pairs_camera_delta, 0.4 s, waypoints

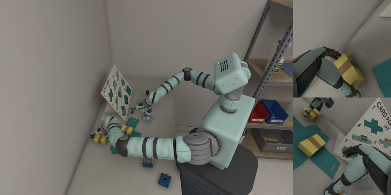R -53 123 1220, -3 78 62, -93 -24 26, 81, tips 12 -15 101, 18 94 102, 3 93 103. L -307 271 1149, -3 78 62, 99 11 -9, 81, tips 12 15 101, 18 -93 102, 3 -94 103. Base. Camera 958, 3 -78 -62

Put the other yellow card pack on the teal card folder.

R: position x=+0 y=+0 z=+0 thumb thumb_x=+0 thumb_y=+0 thumb_z=+0 index index_x=+0 index_y=+1 index_z=+0 middle middle_x=+0 middle_y=+0 middle_z=+0 | L: position x=+0 y=+0 z=+0 grip=-11 thumb thumb_x=+0 thumb_y=-13 thumb_z=+3 index index_x=+0 index_y=+13 index_z=+3 middle middle_x=+0 middle_y=+15 middle_z=+2 | base forward=+0 left=+0 turn_left=+0.0
